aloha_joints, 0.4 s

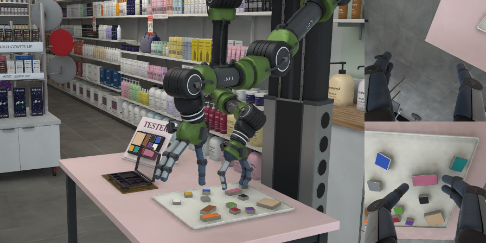R joints -62 -14 100 -39 -76 -101, 284 19 902, 0 0 -100, -99 17 0, 67, tips 0 -43 145, 12 41 147, -12 41 147. L joints 0 50 39 0 -111 0, 735 220 1065, 30 0 -95, -95 0 -30, 126, tips 0 75 145, 12 -74 147, -12 -74 147. Torso joints 816. Base. Camera 1583 1071 1439, -69 -70 -19, -71 70 1
[-0.002, 0.873, 0.676, -0.001, -1.941, 0.002, 1.00, 0.000, 0.075, 0.145, 0.012, -0.074, 0.147, -0.012, -0.074, 0.147, -1.089, -0.245, 1.752, -0.686, -1.326, -1.771, 0.53, 0.000, -0.043, 0.145, 0.012, 0.041, 0.147, -0.012, 0.041, 0.147, 0.816, 0.000, 0.000, 0.000]

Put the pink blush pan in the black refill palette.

[-0.002, 0.873, 0.677, -0.001, -1.941, 0.002, 1.00, 0.000, 0.075, 0.145, 0.012, -0.074, 0.147, -0.012, -0.074, 0.147, -1.085, -0.240, 1.704, -0.691, -1.285, -1.753, 0.53, 0.000, -0.043, 0.145, 0.012, 0.041, 0.147, -0.012, 0.041, 0.147, 0.816, 0.000, 0.000, 0.000]
